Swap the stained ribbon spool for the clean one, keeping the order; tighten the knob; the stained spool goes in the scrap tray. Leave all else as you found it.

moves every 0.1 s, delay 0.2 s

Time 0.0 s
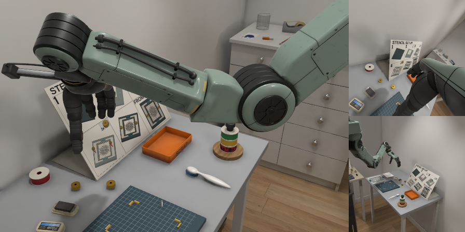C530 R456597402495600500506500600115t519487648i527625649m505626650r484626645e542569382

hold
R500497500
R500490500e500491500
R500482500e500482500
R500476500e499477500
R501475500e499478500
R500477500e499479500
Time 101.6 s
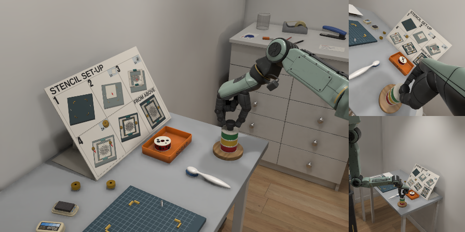C530 R547637473501600499407501537012t519533648i521577650m508553578r487550571e615583391

R500501498501526500500i502485496r500501498
R500501498500525500500t503512497i502486496m500501499r499502499
R500501498500524500500
R500501498500524500500t504511497i502487496
R500501498500525499500
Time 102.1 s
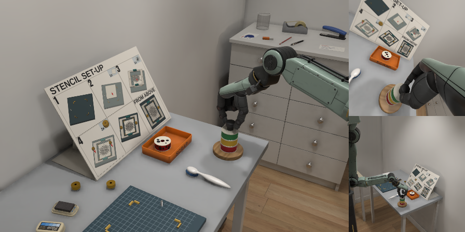C530 R548637473500600499436500577013t519533648i520578650m508554576r486552568e620582383

R500501498500525499500t504512497i502486496
R499501498501525500500t503515496i502483495
R499501498500525500500t503518495i503479494
R499501498500528499500t504519495
R499501499500530499500
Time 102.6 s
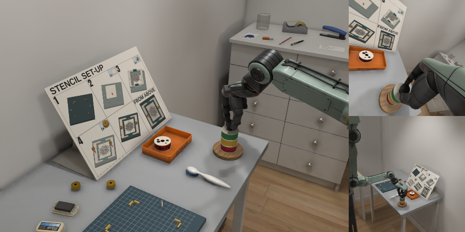C530 R548637473499600500479500598013t519534648i520578650m508554575r486552568e622582384

R499501499499531499500t504517495i503480494
R499501499499535499500
R499501499499539499500t503515496i503482495
R498501499499542499500t503514496i503483495
R498501499499544499500
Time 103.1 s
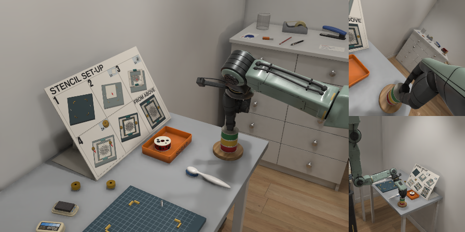C530 R548637473499600500539500592013t520534648i520578650m508554575r486552568e613583393

R498501499499538499500t501508498i501490497
R498501499499521499500t501502500i500498500
R499501499499507499500t501500500i500501500
Rt501499500
Rt501499500
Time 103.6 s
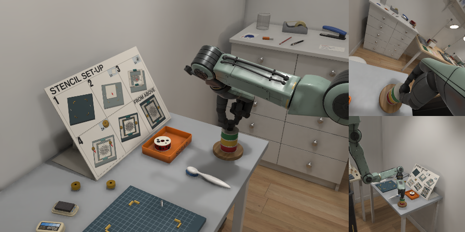C530 R548637472500600500584500554014t519533648i520579650m508554575r486552568e596580404

Rt500499500i499500500
R499500500t500496500i499503500
Rt500496500i499504500
hold
R500500500500488500500t500499500m500499503r500499502
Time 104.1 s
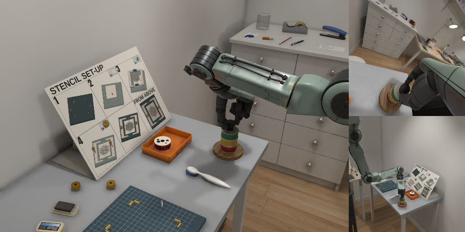C530 R548637472500600499584500554018t520530648i520582650m508554575r486552568e595580404

R500500500500468500500m500498508r501497507
R501500500500457501500m500498509r501497508
R502499500501457501500m500498506r501498508
R502499500501459501500m500499504r500499505
R500500500501462501500m500500503r500500504
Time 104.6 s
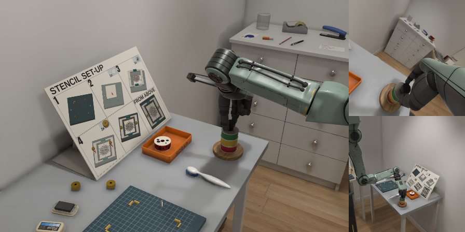C530 R548637472500600498550501586020t520528648i520585650m508552583r487549575e605582398

R500500500501466501500r500500502
R500499500501468501500m500500503
R500499501501471501500m500501503
R501500501501474501500
R500500500501475501500
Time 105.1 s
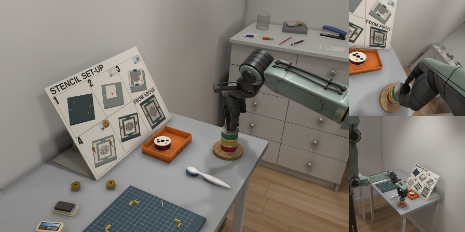C530 R548637473501600499485501599020t520528648i520585650m508551587r487549579e620582387

R500500500500476501500
R500499501500476500500
R500499501500476500500
R500500500500476501500
R500500500500476501500
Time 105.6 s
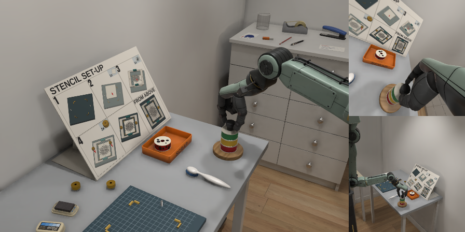C530 R548637473501600500441501581021t520528648i520585650m508552589r487549579e621582383

R500500500500475500500
R500500500500474500500
R500500501500473500500
R500500501499471500500
R500500501499467500500
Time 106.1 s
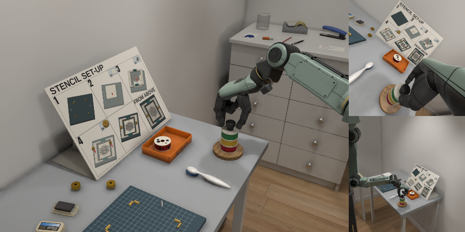C530 R547637473500600501410500545021t520528648i520585650m508552589r487549579e617583386

R500500500500464499500
R500500500500462499500
R500500500499458499500
R500500500499455499500t500502501i501495500
R499500501499452499500t500504501i501493500
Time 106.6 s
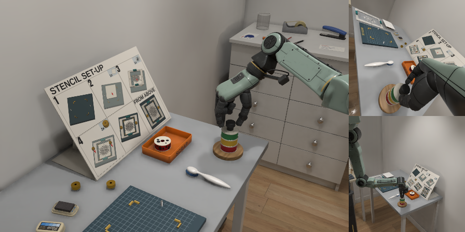C530 R547637473500600502402500479021t520528648i520585650m508552589r487549579e610582402

R499499500499460499500t500504500i501493499
R500499500499480499500t499505500i500496500
R500500499499495499500t500506498i501493498
Rt501515496i502485496m500500497r500500497
R501500499499510499500t502523493i504477492m500500496
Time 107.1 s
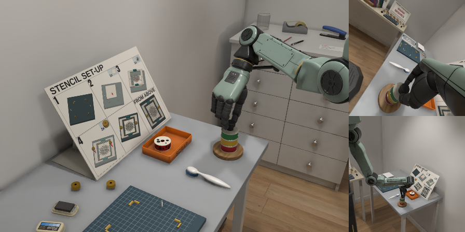C530 R547637473499600501433500425014t520532649i520579650m508552589r487549579e601577421

R501500500500529499500i503479493r500500496
R501500500500543500500i503479493m500500496r500500497
R501500499500547500500t504521494m500500496r500500497
R501500499501545500500i503480494m500500496r500500497
R501500499501542500500t505520494i503481494m500500496r500500497
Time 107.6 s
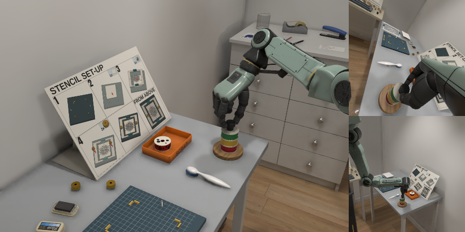C530 R547637473500600500407500463012t518533648i521577650m508552584r487549575e606580412

R501500499501539500500t505519495m500500496r500501497
R501500498501535500500t505518495i503483495r500501497
R501500498501531501500m500500497r500501497
R501500498501529501500t505517496m500501497
R500500498500528500500t505516496i502484495r499501498
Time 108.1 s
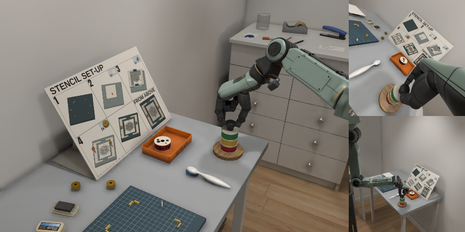C530 R548637473501600500406501535012t518533648i521577650m508552578r487550570e614583392

R500500498500527500500m500501499r499502499
R500500498501526500500t505515496i502485496
R500500498501525500500r500501499
R500500498500525500500
R499500498500525500500i502485496
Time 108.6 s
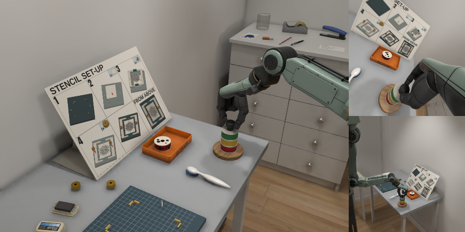C530 R548637473500600500435500576013t519533648i521577650m509554576r486552568e620582383

R499500498500525500500
R499500498500525500500t505514497
R499500498500525499500i502486496
R498500498500528499500t505513497
R498500499500530500500t504512497
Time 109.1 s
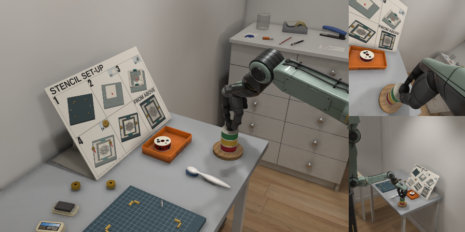C530 R548637473500600500477500597012t519534648i520578650m509554576r486552567e622582384

R498500499500531500500i502486496
R498500499500534500500
R498501499500539500500
R498501499499542499500t503513497i502484496
R497500500499545499500t504514496
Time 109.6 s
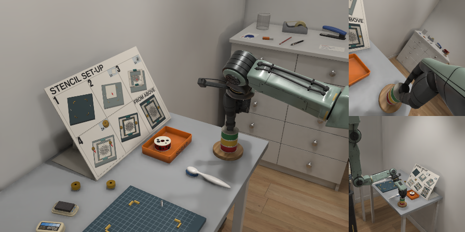C530 R548637473499600500537500593012t520534648i520578650m509554576r486552567e614583392

R497500500500541499500t502509498i501489497
R498500500500524499500t500502499i500498499
Rt500499500i500501500
hold
Rt501499500
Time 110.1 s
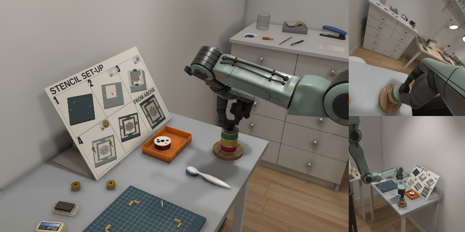C530 R548637472500600500584500554013t519534648i520579650m509554576r486552567e596580404

Rt501499500i500501500
Rt501496500i500503499
Ri500504499
hold
R500500500500488500500m500499505r500498505
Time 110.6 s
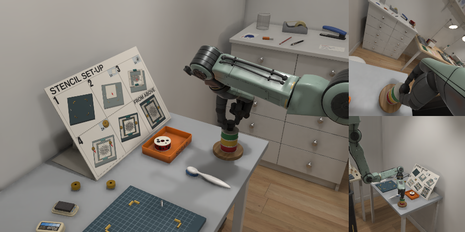C530 R548637472500600500584500554018t520531648i520582650m509554576r486552567e595580404

R500500500500469501500m500498508r501497507
R501500500500458501500m499499510r501497508
R502499500500457500500m499500508r500499507
R501499500501459500500m500501505r500500505
R500500500501462501500r500500504
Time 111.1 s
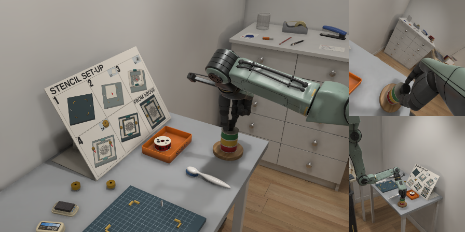C530 R548637472500600499551501586020t520529648i520585649m508552585r487549575e605582398

R500500500501466501500m500500502
R500500501501469501500
R501500501501471501500
R501499500500474501500
R500499500500475501500
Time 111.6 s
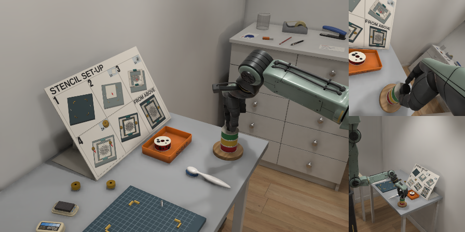C530 R548637473501600499486501599020t520529648i520585649m508552589r487548579e619582387

R500500500500475501500
R500500501500476501500
R500499501501476501500
R500500500500476501500
R500500500500475500500
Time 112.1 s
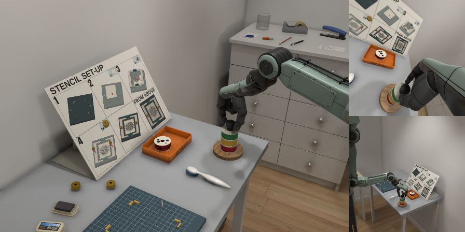C530 R548637473501600500442501581020t520529648i520585649m508552589r487548579e621582383

R500500501500474500500
R500500501500473500500
R500500501500473500500
R500501500499471500500
R500500500499468500500
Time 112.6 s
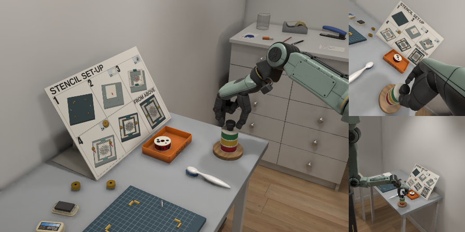C530 R548637473500600501410500544020t520529648i520585649m508552589r487548579e617583387

R500500500499465500500
R499500500499461499500
R499500501500457499500
R500500501499454499500t500502500
R500500500499452499500t500504501i500496501
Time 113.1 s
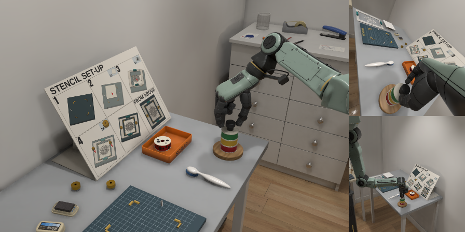C530 R547637473500600501402500478020t520529648i520585649m508552589r487548579e610582402

R500499500499463499500i500492501
R500499500499482499500t500504500i500497500
Rt499504500i500496500
Rt500505499i501495499
R500500499500512499500t501511497i502488497m500500497r500500497
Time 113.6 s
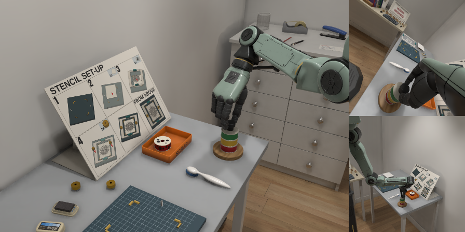C530 R547637473499600501433500426015t520532649i520580650m508552589r487548580e601577421

R500501499500532499500t501515496i502485496m500500496r500500496
R501500499500544500500t502514496
R501500499500546500500t502516496i501486496m500500496r500500497
R501500499500545500500t503519495i502483495m500500496r500500497
R500500499501541501500t504520495i503482495m500500496r500500497
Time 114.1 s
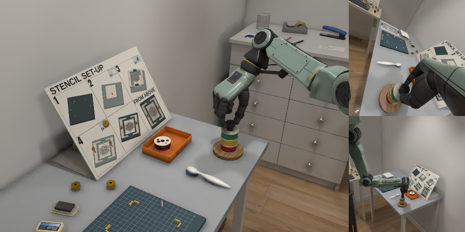C530 R547637473501600500406501466012t518533649i521578650m508552586r487548576e606580412

R500500499501538500500m500500496r500500497
R501500499501535500500t505519495i503484495m500500496r500501497
R500500499501531501500t505517496i502485496r500501497
R500500498501528500500t505515496i502487496m500500497r500501497
R500500498501527500500t504513497i501489497m500501497
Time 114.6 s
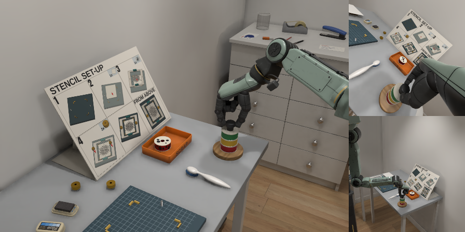C530 R548637473500600499407501537012t518534649i521577650m508552579r487549571e615583391

R500500499501527500500t504512497i501489497r499501498
R500500498501526500500m500501499r499502499
R499500498501525500500
R499500499500525500500
R499500499500525500500t505513497i502487497
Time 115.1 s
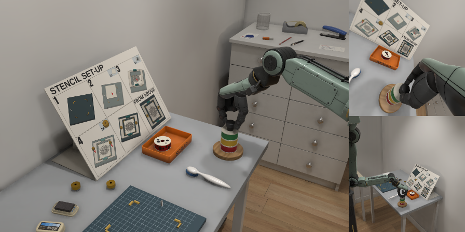C530 R548637473500600500437500577013t518534649i520578650m508553576r486551568e620582383

R499500499501525500500
R499500499501524500500
R499500499500525500500
R499501499500528500500
R498501499500531499500t504512497i502488497
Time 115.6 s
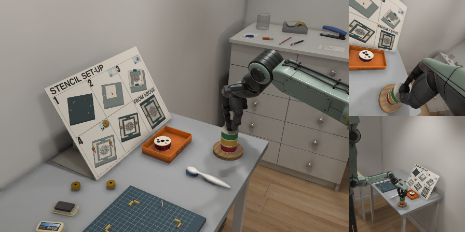C530 R548637473500600500478500598013t519534649i520578650m508554576r486552568e622582384

R498500499500532499500t503511497i501489497
R498501499499535500500
R498501500499539500500
R498500500500543499500t504512497i502487496
R498500500500546499500t504515496i502484496
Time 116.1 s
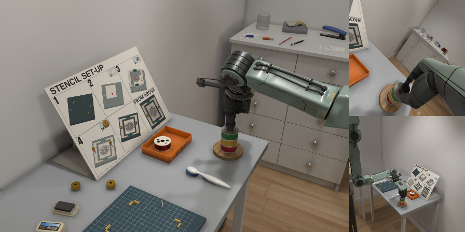C530 R548637473499600500539501592013t519534648i520579650m508554576r486552568e613583393

R498500500499538499500t502509498i501491498
R498500500499520499500t500501500i500499500
Rt500499500i500501500
hold
Rt501499500i500501500
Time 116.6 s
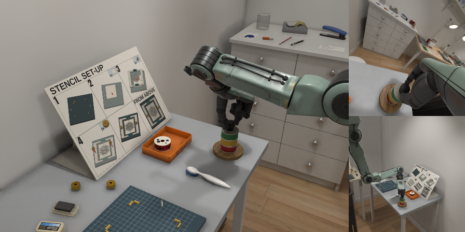C530 R548637472500600500584500554014t518534649i520580650m508554576r486552568e596580404

Rt501498500
Rt500495500i499504500
Rt500496500
R500500500500499500500
R500500500500484501500m500499505r500498505
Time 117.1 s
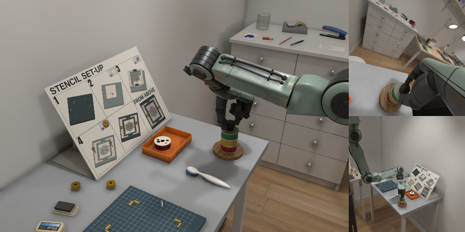C530 R547637472500600500584500554019t519530649i520583650m508554576r486552568e595580404

R501500500500465501500m500500507r501497508
R502500500500457500500i500499500m500501508r501497508
R501499500501456500500m500500503r500499506
R501499500501459501500m500500503r500500504
R500500500501464501500m500500503r500500503
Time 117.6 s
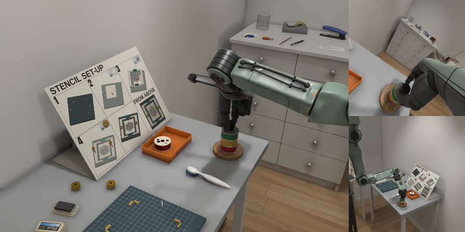C530 R548637473500600499547501588021t519528648i520585650m508554583r487548576e606582397

R500500501501468501500
R500500501501469501500m500500503
R501499500501472501500
R501499500501474501500m500500502
R500500500500475501500m500500502
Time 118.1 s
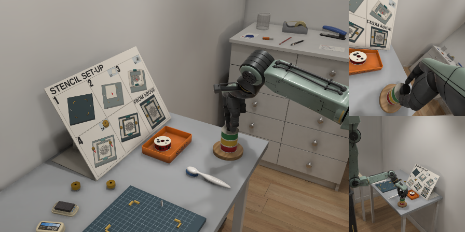C530 R548637473501600499484501599021t519528648i520584650m508553587r487548579e620582387

R500501500500476501500
R500500501500476501500
R500499501500476500500
R500499501500476500500
R500500500500476500500
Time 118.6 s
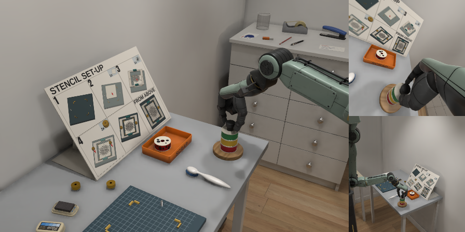C530 R548637473500600499441501580021t519528648i520584650m508553589r487548579e621582383

R500501500500474500500
R500500500500473500500
R500499501500473500500
R500500500499471500500
R500500500499467500500
